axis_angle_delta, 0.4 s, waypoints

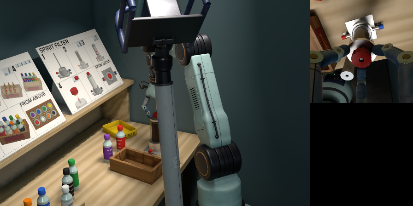R 464 -68 180, -1 1 -100, -21 -98 -1, 44, tips 0 -30 146, 26 15 146, -26 15 146. Base. Camera -851 728 871, 79 -47 -38, -52 -86 -1

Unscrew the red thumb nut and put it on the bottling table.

rotation: -0.01 0.01 -1.00 50.2; gripper: 3.7; thumb: 0.0 0.4 0.0; index: -0.4 -0.2 0.0; middle: 0.3 -0.2 0.0
base: 0.0 0.0 0.0
